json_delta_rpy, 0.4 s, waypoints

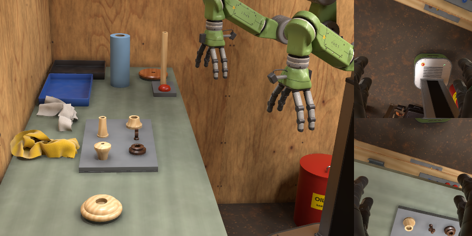R 500 -228 218, 0 0 -100, 0 100 0, 126, tips 18 -74 147, 18 74 147, -18 74 147, -18 -74 147. L 495 251 219, 0 0 -100, 0 -100 0, 126, tips 18 74 147, 18 -74 147, -18 -74 147, -18 74 147. Base. Camera 1339 1305 735, -39 -84 -38, -91 40 4

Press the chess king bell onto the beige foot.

{"right": {"position": {"x": 4.0, "y": 2.0, "z": -1.5}, "rotation": {"roll": -0.1, "pitch": 0.2, "yaw": 0.0}}, "left": {"position": {"x": 4.0, "y": 1.9, "z": -2.5}, "rotation": {"roll": -0.1, "pitch": 0.2, "yaw": 0.0}}, "base": {"forward": 83.3, "left": 36.4, "turn_left": -10.9}}
